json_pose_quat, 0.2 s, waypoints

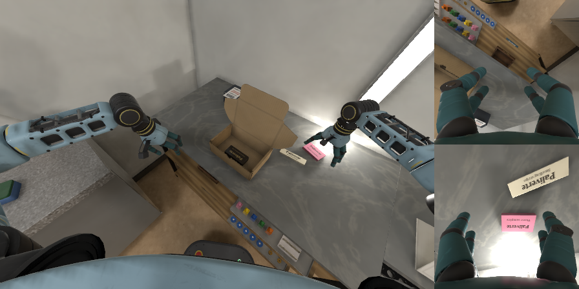R 552 -393 81, 2 -4 -100, 80 60 0, 112, tips 19 -67 131, 19 66 131, -19 66 131, -19 -66 132. L 442 230 147, 17 -21 -96, 3 98 -20, 64, tips 19 40 131, 19 -41 131, -19 -40 131, -19 40 131. Base. Head 7 53. Camera 127 8 617, 60 7 -80, 12 -99 0
{"right": {"position": [0.552, -0.393, 0.081], "rotation": [0.019, 0.445, 0.895, -0.011], "gripper": 0.112, "thumb": [0.019, -0.067, 0.131], "index": [0.019, 0.066, 0.131], "middle": [-0.019, 0.066, 0.131], "ring": [-0.019, -0.066, 0.132]}, "left": {"position": [0.442, 0.230, 0.147], "rotation": [0.087, 0.007, 0.991, -0.103], "gripper": 0.064, "thumb": [0.019, 0.040, 0.131], "index": [0.019, -0.041, 0.131], "middle": [-0.019, -0.040, 0.131], "ring": [-0.019, 0.040, 0.131]}, "base": [0.000, 0.000, 0.000], "head": [0.120, 0.920]}

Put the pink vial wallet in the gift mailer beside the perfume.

{"right": {"position": [0.592, -0.408, 0.067], "rotation": [0.024, 0.447, 0.894, -0.010], "index": [0.019, 0.067, 0.131], "middle": [-0.019, 0.065, 0.132], "ring": [-0.019, -0.065, 0.131]}, "left": {"rotation": [0.086, 0.007, 0.991, -0.104], "thumb": [0.019, 0.040, 0.130], "index": [0.019, -0.040, 0.131]}, "head": [0.122, 0.920]}
